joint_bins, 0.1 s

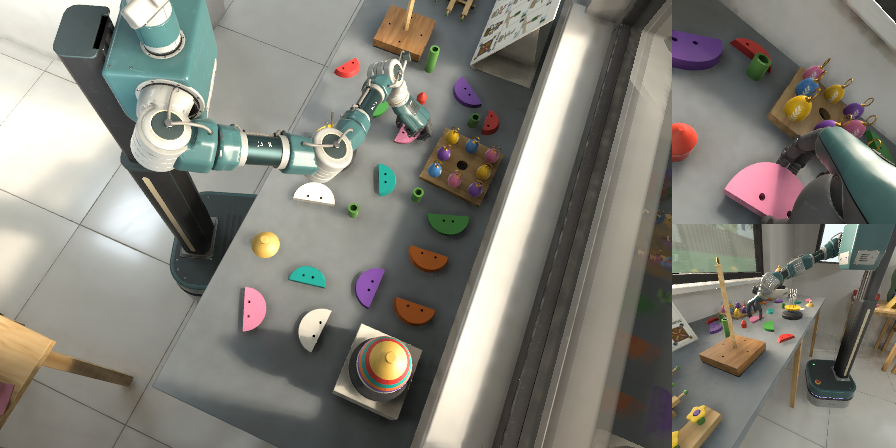R joints 64 -9 -91 57 30 -82 98, 596 162 816, -2 1 -100, 92 -40 -2, 48, tips 15 15 124, 23 78 125, 6 78 125, -10 42 56, -22 41 51. Torso joints 728. Base. Camera 384 -652 2061, 1 38 -93, 100 6 4

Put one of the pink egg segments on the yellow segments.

130 129 130 132 129 125 128 87 128 128 128 128 128 128 128 128 128 128 128 128 128 128 128 128 128 128 128
